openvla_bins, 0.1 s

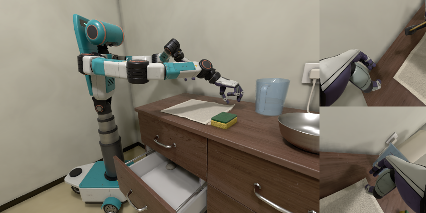R 370 -33 786, 30 93 22, 91 -21 -35, 35, tips 15 23 122, 23 72 123, 6 72 123, -8 31 78, -18 32 70. L 190 -178 984, 8 95 30, -92 19 -34, 41, tips 15 -19 122, 23 -75 123, 6 -74 122, -9 -31 78, -18 -32 70. Camera 1097, -8 -95 -30

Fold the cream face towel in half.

126 124 128 127 117 128 114 128 127 128 128 129 128 128 129 128 128 128 128 128 128 128 128 133 125 127 121 126 111 127 133 130 128 124 129 129 123 129 128 128 130 128 128 129
